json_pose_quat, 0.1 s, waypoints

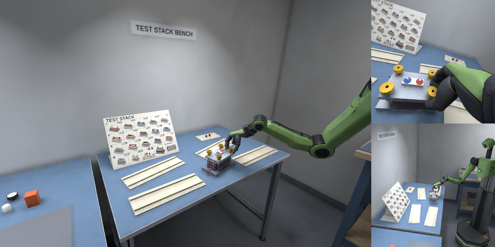R 584 -285 110, 21 21 -95, 70 -71 0, 37, tips 16 20 124, 24 73 125, 6 73 125, -10 40 66. Base. Camera 539 613 559, 32 -89 -32, -94 -34 1
{"arm": {"position": [0.584, -0.285, 0.110], "rotation": [0.058, -0.915, -0.375, -0.141], "gripper": 0.037, "thumb": [0.016, 0.020, 0.124], "index": [0.024, 0.073, 0.125], "middle": [0.006, 0.073, 0.125], "ring": [-0.010, 0.040, 0.066]}, "base": [0.000, 0.000, 0.000]}

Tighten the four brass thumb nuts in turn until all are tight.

{"arm": {"position": [0.583, -0.286, 0.110], "rotation": [0.058, -0.914, -0.378, -0.136], "gripper": 0.036, "thumb": [0.015, 0.021, 0.124], "index": [0.024, 0.072, 0.126], "middle": [0.007, 0.073, 0.125]}, "base": [0.000, 0.000, 0.001]}
